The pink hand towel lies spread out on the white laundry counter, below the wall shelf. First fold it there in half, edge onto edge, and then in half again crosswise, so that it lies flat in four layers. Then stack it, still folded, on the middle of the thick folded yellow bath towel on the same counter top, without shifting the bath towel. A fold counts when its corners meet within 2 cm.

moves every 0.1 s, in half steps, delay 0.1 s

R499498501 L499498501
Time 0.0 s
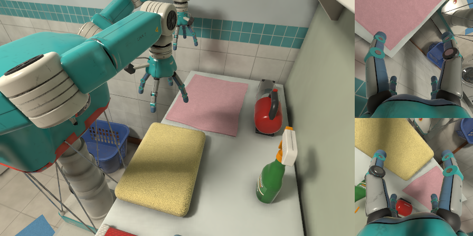C542 R489587374499600500531500595126t500427623i572500623m500572623r428500623e448544314 L504582472501600500469500405126t500573623i573500623m500427623r427500623e448545516

Lt500493503i496500502m500504502r504500502
Lt500469509i483500506m500517506r517500506
Lt500441506i464500509m500536509r536500509
Lt500423491i454500506m500546506r546500506
Lt500433480i458500502m500541502r541500502
Li473500499m500527499r527500499
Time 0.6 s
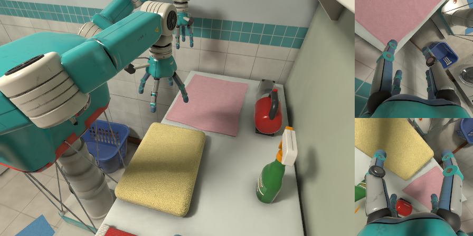C542 R489587374499600500531500595126t500427623i572500623m500572623r428500623e448544315 L504582472500600500469500405071t500532632i552500630m500448630r448500630e448545516

Li493500500m500506500r506500500
Lt500496497i497500499m500504499r503500499
Lt500499499i494500493m500508492r506500493
Lt500510505i493500477m500510478r510500478
Lt500515507i498500465m500504464r502500465
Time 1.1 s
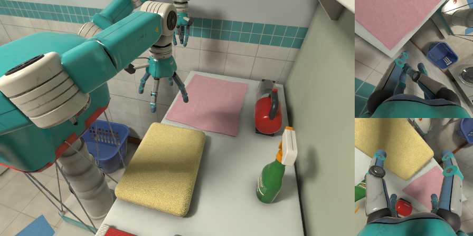C542 R489587374499600500531500595126t500427623i572500623m500572623r428500623e448544315 L504582472500600500469500405000t500482615i519500630m500478631r481500630e448545516

Li505500468m500502466r496500469
Lt500516508i508500480m500505475r491500480
Lt500506503i503500491m500499489
Lt500504502i503500497m500498496r496500496
Lt500500499m500500499
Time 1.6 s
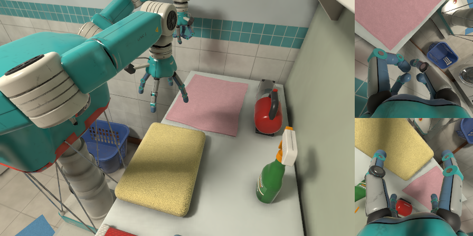C542 R489587374499600500531500595126t500427623i572500623m500572623r428500623e448544315 L504582472500600500469500405003t500499622i517500592m500482594r482500592e448545516

Lt500506501m500505502
Lt500511503m500505502
Lt500511503m500503503
Lt500511502m500501504
Lt500511502m500499504
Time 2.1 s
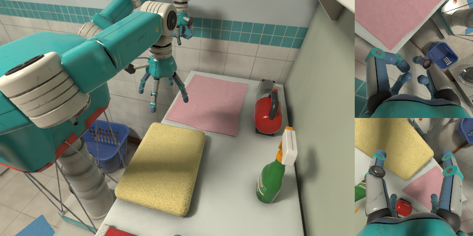C542 R489587374499600500531500595126t500427623i572500623m500572623r428500623e448544315 L504582472500600500469500405009t500508625i519500591m500485594r480500591e448545516

Lt500511501m500499504
Lt500511501m500499504
Lt500511500m500499504
Lt500511500m500498504
Lt500511499m500498504
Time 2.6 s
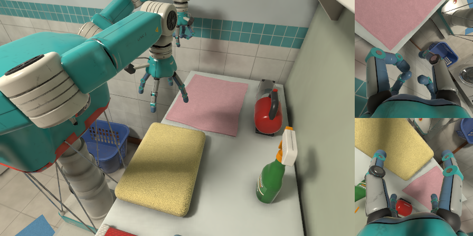C542 R489587374499600500531500595126t500427623i572500623m500572623r428500623e448544315 L504582472500600500469500405027t500524627i519500591m500484601r480500591e448545516

Lt500511499m500498504
Lt500510498m500498504
Lt500506498m500498504
Lt500501498m500498504
L497496500t500497498m500498504
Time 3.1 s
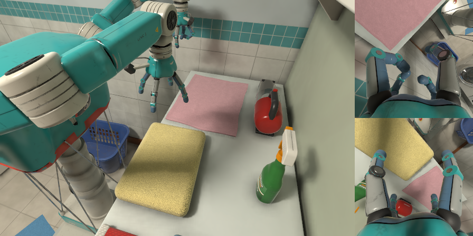C542 R489587374499600500531500595126t500427623i572500623m500572623r428500623e448544315 L504582472500600500469500405044t500539625i519500591m500481606r480500591e448545516

L497494500t500496498m500497504
Lt500496498m500497504
Lt500496498m500497504
Lt500495498m500497503
L497498500m500497503
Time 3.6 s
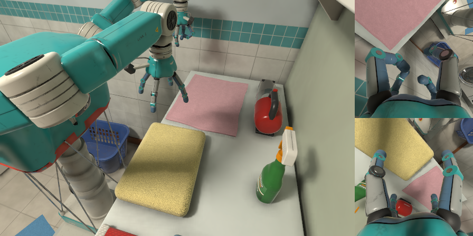C542 R489587374499600500531500595126t500427623i572500623m500572623r428500623e448544315 L504582472501600500469500405044t500535622i519500591m500477612r480500591e448545516

L502502504500504500500t500498499m500497503
L516520518501516501500m500497503
L529538530503528503500t500501500m500496503
L538546536504534504500m500496503
L538548536504536504500m500496503
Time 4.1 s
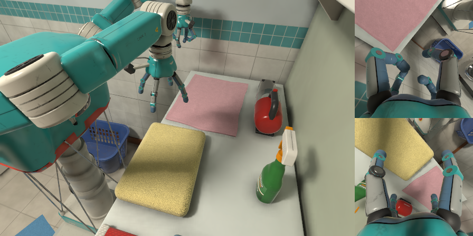C542 R488587374499600500531500595126t500427623i572500623m500572623r428500623e448544315 L507585474500600501461501408045t500531620i519500591m500473617r480500591e449545516

L535552536504536504500m500496503
L535556536504536504500m500496503
L536562537504536504500m500496502
L539570537504536504500m500496502e531512488
L539580537503536503500e535516486
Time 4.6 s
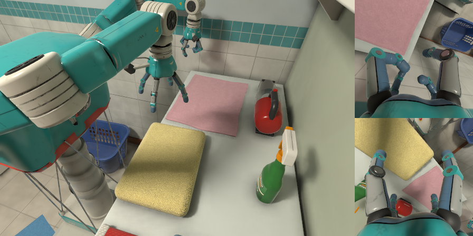C542 R489587374499600500531500595126t500427623i572500623m500572623r428500623e448544315 L518602485496600506430502429052t500532620i519500591m500466622r480500591e455545513

L535584536503534503500
L532578533503532503500t500500501
L528572529503530503500t500501501
L523562525503526503500
L516546518503518500500t500502501
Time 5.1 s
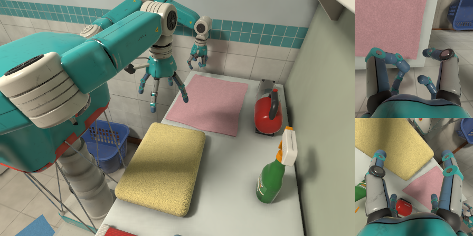C542 R489587374499600500531500595126t500427623i572500623m500572623r428500623e448544315 L528625495494599511411500455055t500532621i519500591m500463623r480500591e465549508

L509522508501510499500t500504502
R497496500
hold
L497496500
L499500501
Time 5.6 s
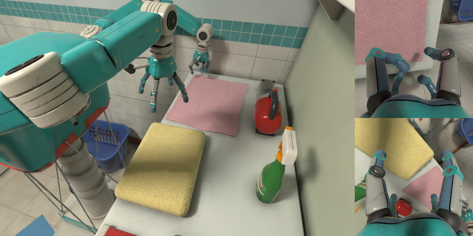C542 R489587374499600500531500595126t500427623i572500623m500572623r428500623e448544315 L531631497495599513407500463059t500536623i519500591m500463623r480500591e468551506

L500512503500498500500
L503524503
L503530503
L501528501
L501518501
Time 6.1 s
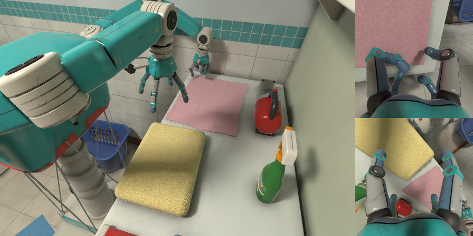C542 R489587374499600500531500595126t500427623i572500623m500572623r428500623e448544315 L532636498495599513407500462060t500537623i519500591m500463623r480500591e470553505

L500506500
L497502500
L499504501500498500500
L499504501
hold
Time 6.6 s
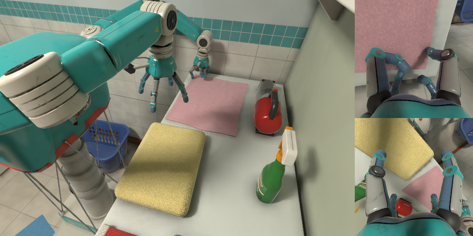C542 R489587374499600500531500595126t500427623i572500623m500572623r428500623e448544315 L532639498495599513407500462060t500536623i519500591m500463623r480500591e471554505

hold
hold
hold
Lt500489500m500508501
Lt500492503m500506502
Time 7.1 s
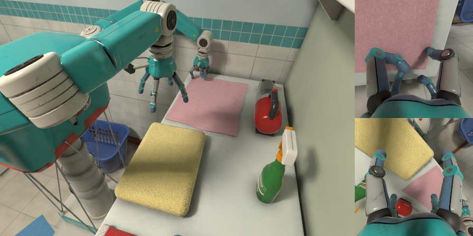C542 R488587374499600500531500595126t500427623i572500623m500572623r428500623e448544315 L532639498495599513408500461059t500537623i519500591m500464623r480500591e471554505

Lt500491503m500508501
Lt500490501m500509500
Lt500486499m500511499
Lt500484498m500511498
Lt500484497m500511498
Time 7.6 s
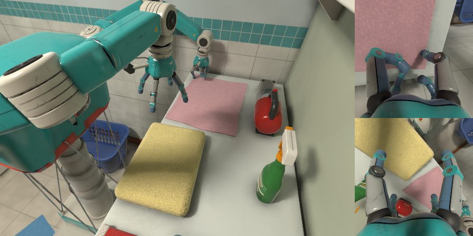C542 R488587374499600500531500595126t500427623i572500623m500572623r428500623e448544315 L532639498494599513408500461037t500524626i519500591m500473624r480500591e471554505

Lt500484495m500510497
Lt500486494m500510497
Lt500490494m500510497
Lm500509497
Lt500495496m500510497
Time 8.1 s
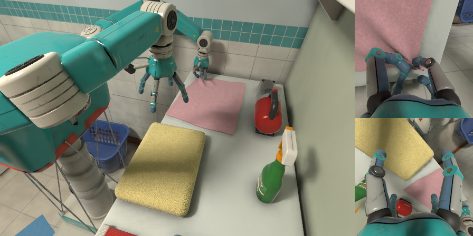C542 R489587374499600500531500595126t500427623i572500623m500572623r428500623e448544315 L532640498495599513408500461005t500504620i519500591m500485621r480500591e471554504

hold
Lt500495497m500510496
R496498496 L496496499497500500500m500511496
R484498476 L493472493490496496500m500511495
R470498453 L488444486483490492500
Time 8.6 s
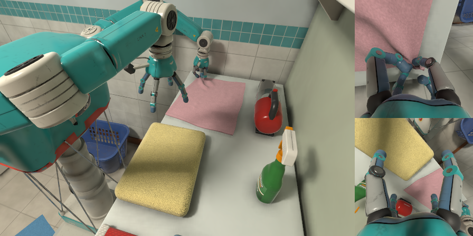C542 R488587374499600500531500595126t500427623i572500623m500572623r428500623e448544314 L532640498495599513408500461004t500504620i519500591m500487622r480500591e471554505

R461496439 L482430472483482492500m500511494
R458496436 L479428461487474493500
R460498438 L476436453494470497500
R460498438e474498429 L471440443497468500500
R461498436e470494433 L468448434499466501500
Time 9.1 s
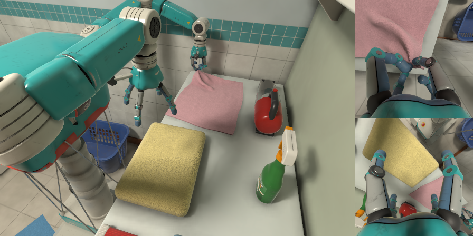C542 R479587358500600500531500595126t500427623i572500623m500572623r428500623e444544295 L528623489500600500417500445003t500504621i519500591m500488622r480500591e461550511

R460498435 L465456432500466500500
R458498436 L465466432501466501500
R460498438 L468474432501464501500
R460498438 L468484432500464500500
R460496438 L467492433500466500500e511484486
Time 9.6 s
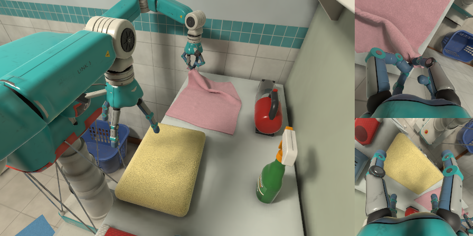C542 R468587340500600500531500595126t500427623i572500623m500572623r428500623e435544277 L519613470500600500439500421003t500504621i519500591m500488622r480500591e460547511

R460496438 L468500437503466500500e516482480
R461498436 L470506439504466501500e523484475
R461498436 L471512443507468501500m500511495e529486469
R460498438 L474516446510468498500
R460498438 L474520448510468498500
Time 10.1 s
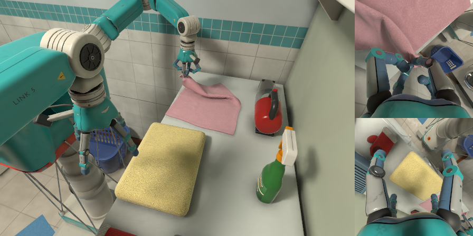C542 R459587324500600500531500595126t500427623i572500623m500572623r428500623e421546261 L512613454500600503464502407003t500504620i519500591m500488622r480500591e465543504

R463496440 L476524450511468500500m500512494
R464498447e440498468 L476530450514468500500
R472498457e448496476 L477534448516468498500
R484496476e471500487 L476536450517472497500
Re493502496 L476540450520474497500
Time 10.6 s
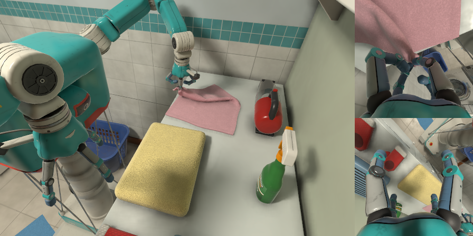C542 R449587308500600500531500595126t500427623i572500623m500572623r428500623e405547251 L505621440498599514493514401002t500504621i519500591m500489622r480500591e477539490

R500498500 L479538455518478498500m500512493
L483532465516482498500
L490516482510490498500
L494504495
hold
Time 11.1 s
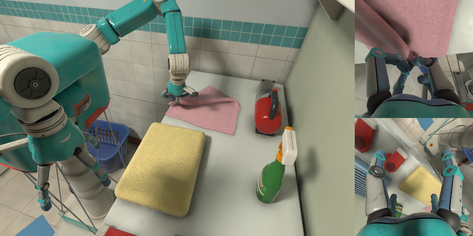C542 R448587306500600500531500595126t500427623i572500623m500572623r428500623e404547250 L500631428496595530514531406002t500504620i519500591m500489622r480500591e486541471

hold
L500496500
hold
R497496500
hold
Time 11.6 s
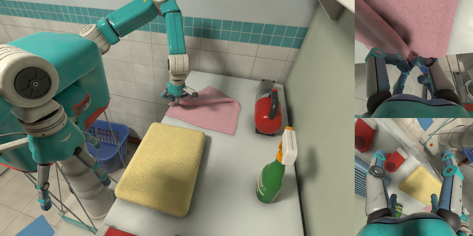C542 R448587306500600500531500595126t500427623i572500623m500572623r428500623e404547251 L500631428496595530514531406002t500504620i519500591m500489622r480500591e487541471

R497496500
hold
hold
L500508492504498501500
L499518483509498503500
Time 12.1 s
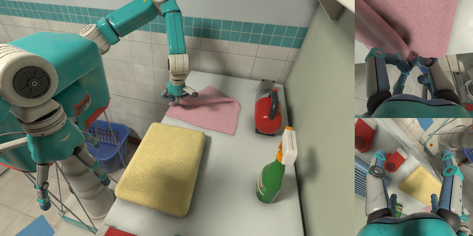C542 R448587306500600500531500595126t500427623i572500623m500572623r428500623e404547250 L500631428496595530514530406002t500504620i519500591m500489622r480500591e487541471

L498520479510500501500
L497516483510500501500
L497508492
hold
hold
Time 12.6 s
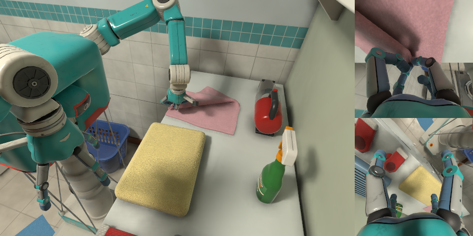C542 R448587306500600500531500595126t500427623i572500623m500572623r428500623e404547250 L499636424494593537514538409002t500504620i519500591m500489622r480500591e490544462

hold
Lt500506501m500495500
Lt500511502m500494500
hold
Lt500511501m500493500
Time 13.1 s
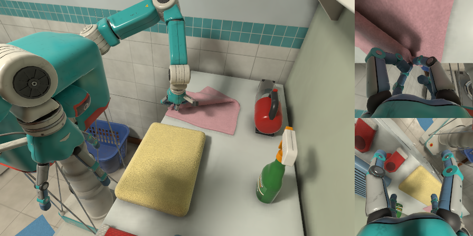C542 R448587306500600500531500595126t500427623i572500623m500572623r428500623e404547250 L499636424494593537514538408009t500509621i519500591m500486622r480500591e490544462

Lt500511500m500492500
Lt500510500m500492501
Lt500504499m500491501
Lt500500498m500490501
Lm500490501
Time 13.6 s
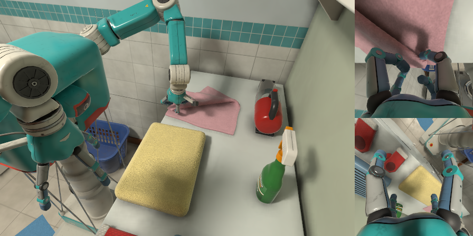C542 R448587306500600500531500595126t500427623i572500623m500572623r428500623e404547250 L499636424494593537514538408034t500524622i519500591m500476623r480500591e490544462

Lm500490500
hold
Lm500496500
L499492499
L500468492e491478495
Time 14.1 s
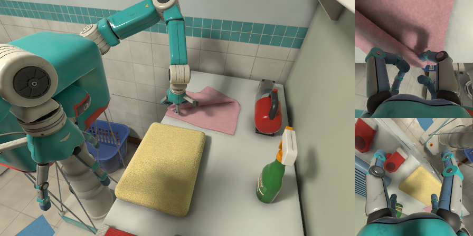C542 R448587306500600500531500595126t500427623i572500623m500572623r428500623e404547250 L499636424494593537514538408045t500522620i519500591m500464623r480500591e490544462

L501444487499502499500
R497496500 L508442500494512497500
L520454522490524496500
L531466540487530496500
L535472550487532496500
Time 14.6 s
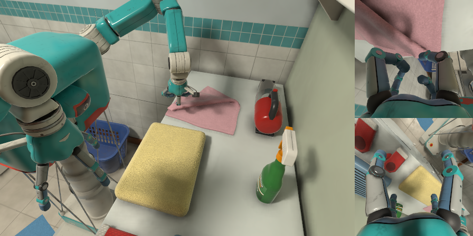C542 R448586306500600500531500595126t500427623i572500623m500572623r428500623e404547250 L502625424499594533506533406045t500522620i519500591m500464623r480500591e486537467

L543478557486532495500
L547484564486532495500
L549492568487532493500
L550498566487532493500
L550502564487532493500e464518559
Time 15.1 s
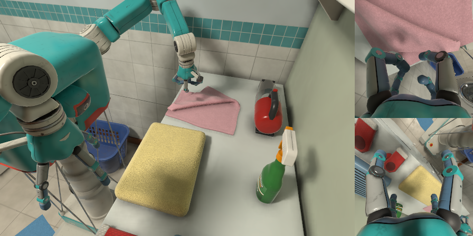C542 R448586306500600500531500595126t500427623i572500623m500572623r428500623e404547250 L515620440512597519478521405045t500522620i519500591m500464623r480500591e477540489

L546508559486532495500e468518549
L544512555486532495500
L543516551487532493500
L541520550487532493500
L541524547486532495500
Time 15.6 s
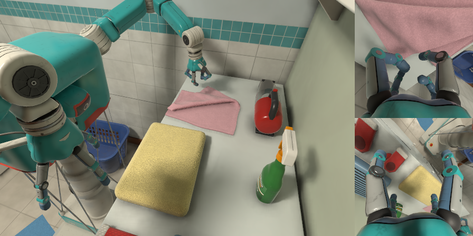C542 R448586306500600500531500595126t500427623i572500623m500572623r428500623e404547250 L527623455519598503454512412045t500522620i519500591m500464623r480500591e469545503

L537524540487530496500
L531520534489526495500
L518510519493516496500
L504500507
hold
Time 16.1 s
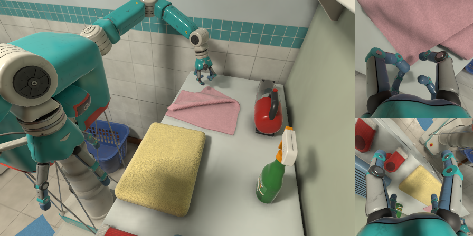C542 R448586306500600500531500595126t500427623i572500623m500572623r428500623e404547250 L537629466523596486432505427045t500522620i519500591m500464623r480500591e467551507

hold
L499500501
L499514501
L500530500500498500500
L501536501
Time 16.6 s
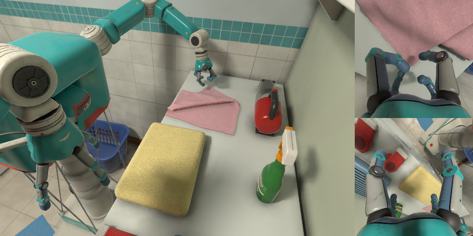C542 R448586306500600500531500595126t500427623i572500623m500572623r428500623e404547251 L537632466523596486432505427045t500522620i519500591m500464623r480500591e467551507

L500534503
L499522501
L499510501
L500504500
L499504499
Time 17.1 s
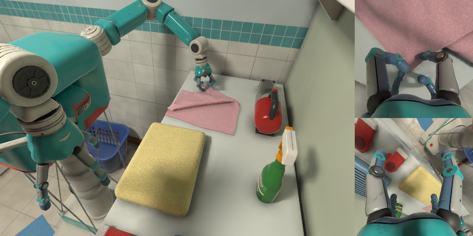C542 R448586306500600500531500595126t500427623i572500623m500572623r428500623e404547250 L538639466523596486433505426045t500522620i519500591m500464623r480500591e470553505

L497504500
L497502500
L499502501
L499504501
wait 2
Lt500490502m500506502
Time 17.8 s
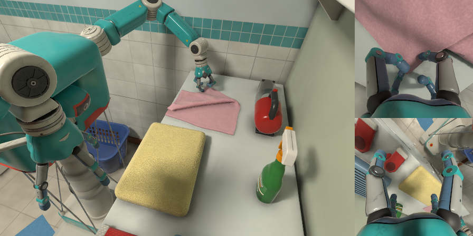C542 R448586306500600500531500595126t500427623i572500623m500572623r428500623e404547250 L538640466523596486433506426045t500522620i519500591m500463623r480500591e470554505

hold
Lt500489500m500513497
Lt500494500m500514497
Lt500496499m500514496
Lm500511497
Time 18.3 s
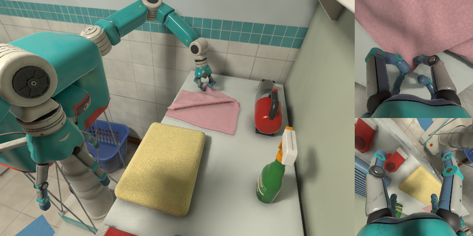C542 R448586306500600500531500595126t500427623i572500623m500572623r428500623e404547250 L538640466523596486433506426021t500509620i519500591m500475622r480500591e470554505

Lm500511497
Lm500510497
L499500501m500510497
Lm500510496
Lm500509496
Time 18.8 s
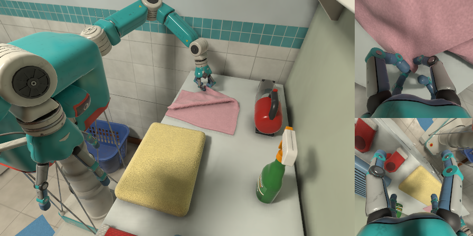C542 R448586306500600500531500595126t500427623i572500623m500572623r428500623e404547250 L538640466523596486433505426006t500508620i519500591m500488618r480500591e470554505

Lm500509496
L497496497m500509496
L488480481500506503500m500510495
L480462460502514504500
L481444447503520506500m500510494
L486436442503524506500m500510494
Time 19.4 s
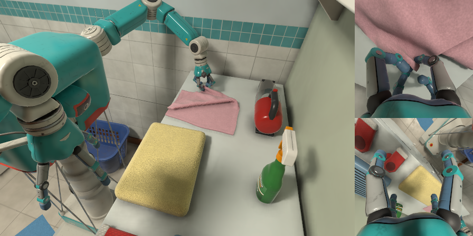C542 R448586306500600500531500595126t500427623i572500623m500572623r428500623e404547250 L536636461520597485429504430003t500510621i519500591m500493617r480500591e470553505

L498434446506530503500m500510494
L510440449509532503500m500510494
L514450450510532501500m500510493
L517462450508534500500m500510493
L516472451507534501500m500510493e530486454
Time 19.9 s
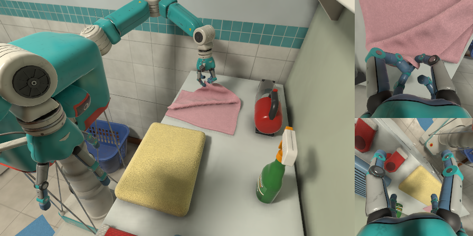C542 R448586306500600500531500595126t500427623i572500623m500572623r428500623e404547250 L536621446513598487412506452002t500512622i519500591m500496616r480500591e475548498

L513480449509532503500m500510493
L511486444508532500500m500510493
L510494443507534501500m500510493
L508502445507534501500m500510493
L507508443507532501500
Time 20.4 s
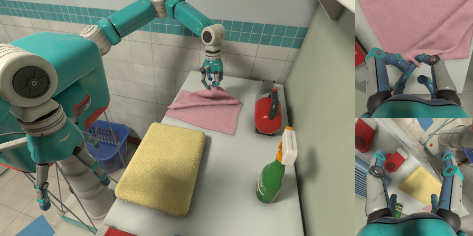C542 R448586306500600500531500595126t500427623i572500623m500572623r428500623e404547251 L539616431508599491402507483001t500513622i519500591m500498615r480500591e483546484

L507512443506532503500m500510493
L508514445506532503500
L510520446506534503500m500510493
L514526444506534503500
L521532443506532503500
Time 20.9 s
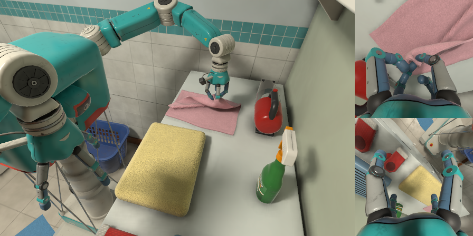C542 R448586306500600500531500595126t500427623i572500623m500572623r428500623e404547251 L542620417504600495401505512001t500514623i519500591m500500615r480500591e491550469

L525538444506530503500
L525536453503528503500
L520528464503522503500
L511514480501512501500
hold
